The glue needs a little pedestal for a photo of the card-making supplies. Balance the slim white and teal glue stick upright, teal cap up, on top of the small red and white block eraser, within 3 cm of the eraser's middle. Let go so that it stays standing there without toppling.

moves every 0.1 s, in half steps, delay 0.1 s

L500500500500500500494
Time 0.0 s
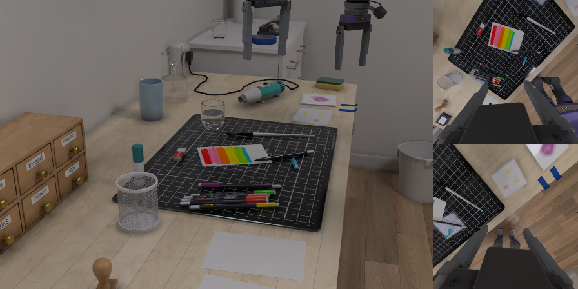C522 R599588611500600500587500549080e680510548 L530563530500600500587500549080e624494486

L490504499501498502500
L473512497504494503488
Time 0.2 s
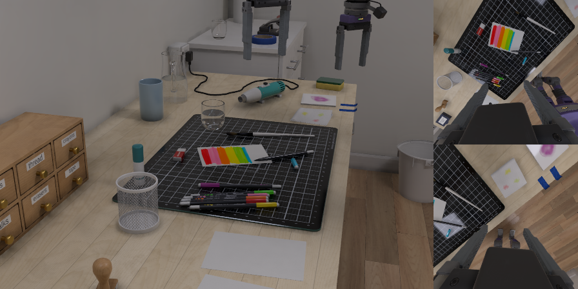C522 R599588611500600500587500549080e680510548 L529563530500600500587500549079e624494486

L449524492505490504500
L425536489506488506494
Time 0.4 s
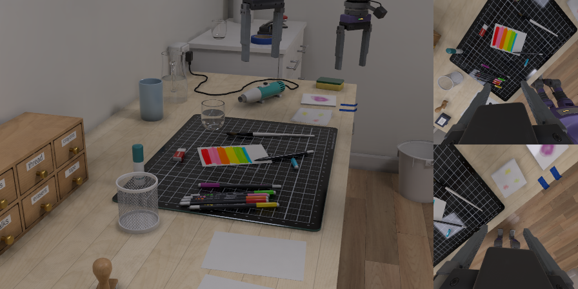C522 R599588611500600500587500549080e680510548 L526564530499600502586500551068e622495486

L411544488506486506500
L404546485507484505494
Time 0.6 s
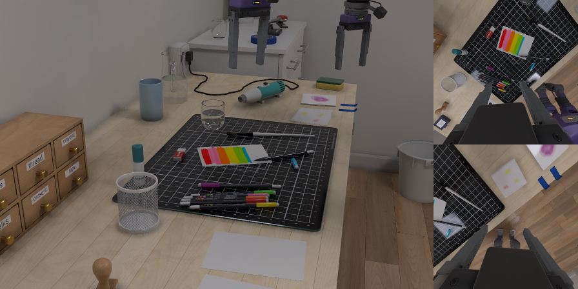C522 R599588611500600500587500549080e680510548 L517569529496600504583501555062e617497487

L403548483507484508500
L403548486507486508500
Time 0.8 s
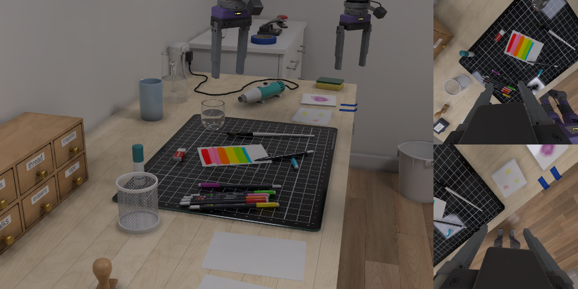C522 R599588611500600500587500549080e680510548 L507574527494600506580501560056e610500489

L403548486507486508500
L404550485507486508500
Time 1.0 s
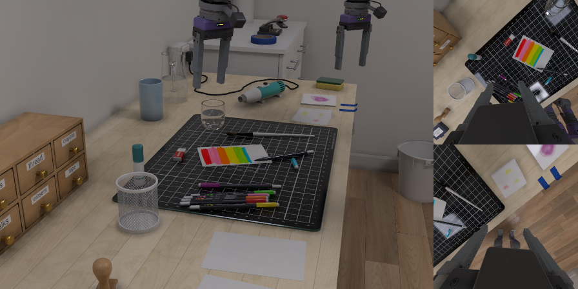C522 R599588611500600500587500549080e680510548 L496579526492599508576501564056e602504490

L407554486507486508500
L409556485507486508500
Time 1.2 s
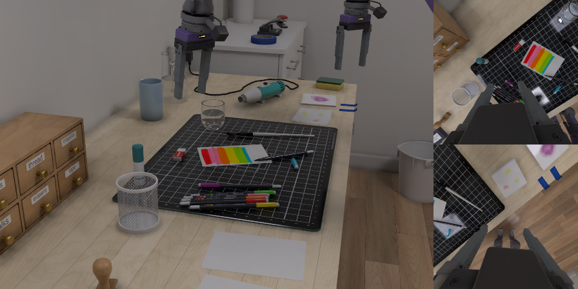C522 R599588611500600500587500549080e680510548 L486585525489599510573501568056e595509490

L412560485507486508500
L415566488508486507500
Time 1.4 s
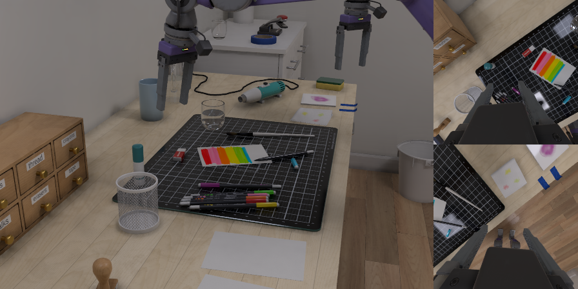C522 R599588611500600500587500549080e680510548 L476591523486598512569501572056e587515491

L425564489507486508500
L442560491506486506500
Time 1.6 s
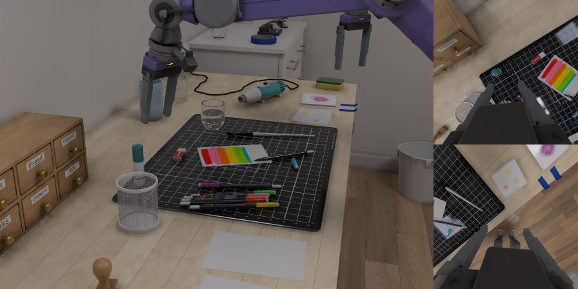C522 R599588611500600500587500549080e680510548 L467598522483598514565501576056e580522490

L459546493506488506500
L472532495506490506500
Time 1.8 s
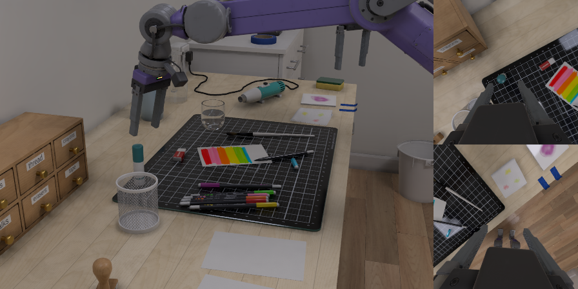C522 R599588611500600500587500549080e680510548 L462604521480597515561500579056e576528490

L485518497
L493506499501498502500
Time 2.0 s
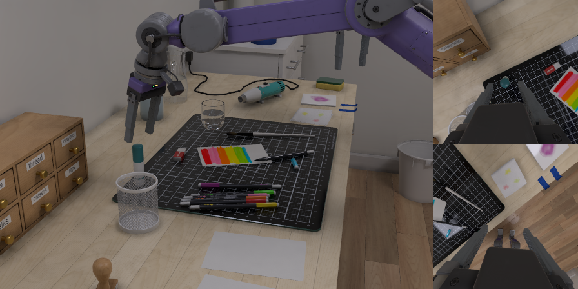C522 R599588611500600500587500549080e680510548 L459607521478596516559500581056e574531490

L498500501
hold
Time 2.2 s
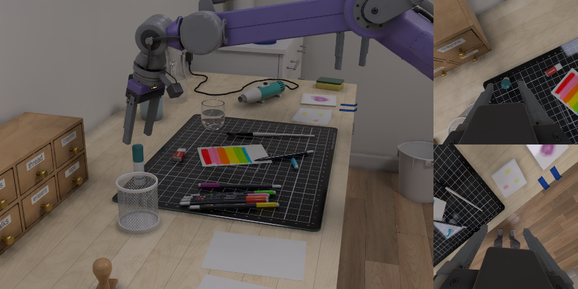C522 R599588611500600500587500549080e680510548 L459607521478596516559500581056e573531490

hold
L500510500
L498526501
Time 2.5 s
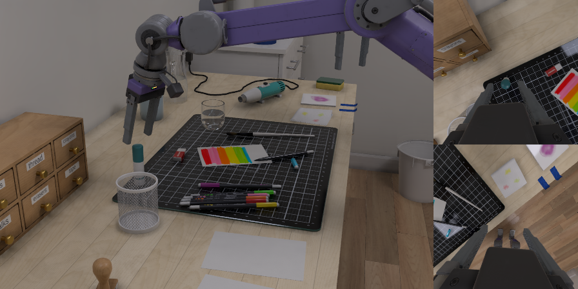C522 R599588611500600500587500549080e680510548 L459607521477596516559500581056e573531490

L497540502
L495552503
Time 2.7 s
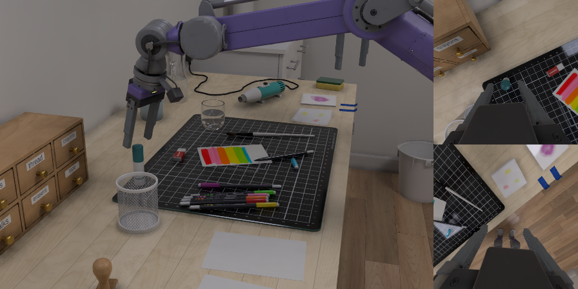C522 R599588611500600500587500549080e680510548 L458611521477596516559500581056e573532490

L495552503
L495546503
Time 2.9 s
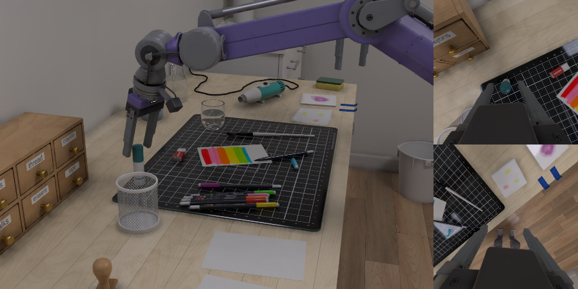C522 R599588611500600500587500549080e680510548 L458617521477596516559500581056e572534490

L497534502
L497524502
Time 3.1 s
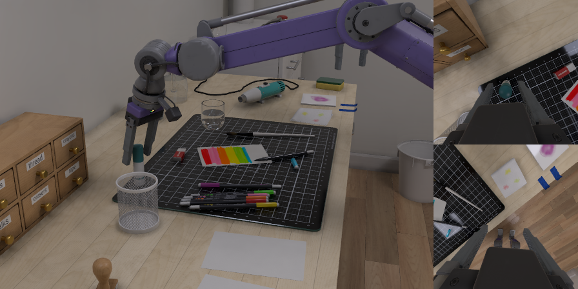C522 R599588611500600500587500549080e680510548 L457621522477596516559500581056e571537491

L498512501
hold
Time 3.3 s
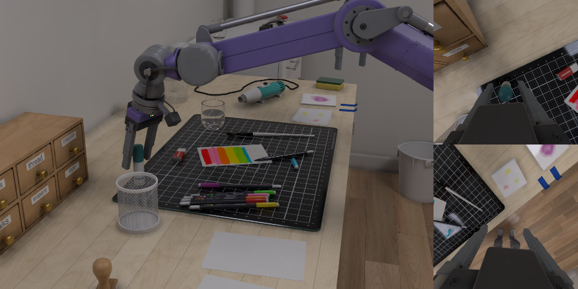C522 R599588611500600500587500549080e680510548 L457623522477596516559500581056e570538491

L500502500500500500460
L500500500500500500460
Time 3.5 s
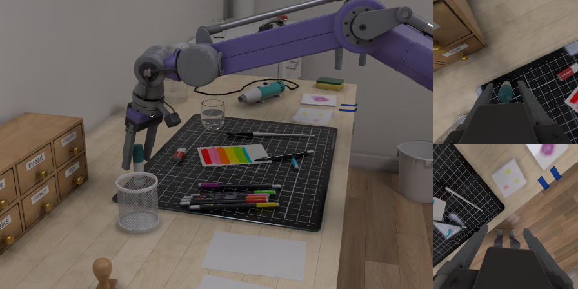C522 R599588611500600500587500549080e680510548 L457624522478596516559500581056e570538491

L500500500500500500460
L500500500500500500460
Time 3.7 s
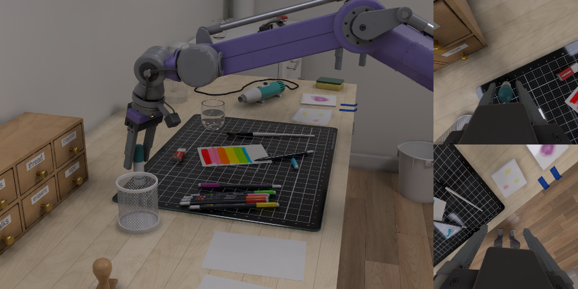C522 R599588611500600500587500549080e680510548 L457624522478596516559500581037e570539491

L500500500500500500470
hold
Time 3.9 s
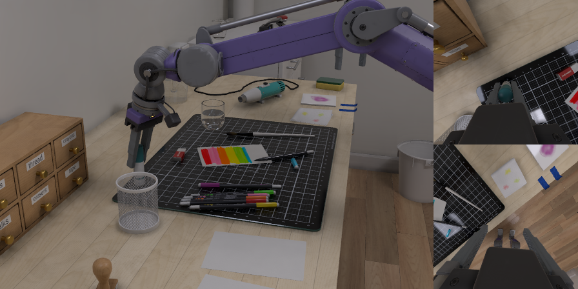C522 R599588611500600500587500549080e680510548 L457624522477596516559500581024e570538491

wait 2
L500484500
L500468500
